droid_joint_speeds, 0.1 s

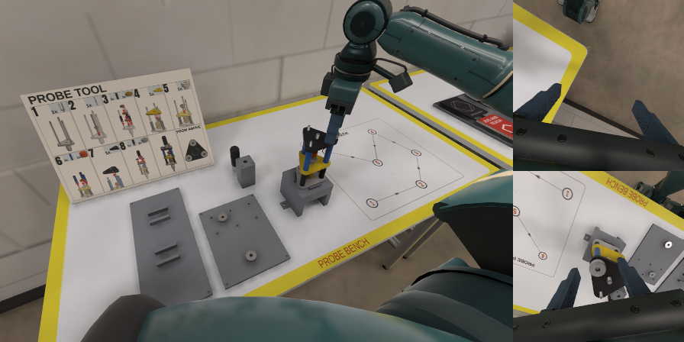R joints 75 73 -62 107 91 -104 -4, 412 -374 1046, 0 2 -100, -61 79 2, 59. L joints 92 96 -98 136 -94 86 -123, 278 361 967, 0 -1 -100, -29 96 -1, 110. Torso joints 425. Base. Head -26 46. Camera 102 -35 1355, 63 -30 -72, -43 -90 0

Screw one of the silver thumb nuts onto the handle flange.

[-0.02, -0.04, 0.03, -0.02, -0.01, -0.04, -1.06, 0.47, 0.00, 0.00, 0.00, 0.00, 0.00, 0.00, 0.00, 0.00, 0.000, 0.000, 0.000, 0.00, 0.00, 0.00]
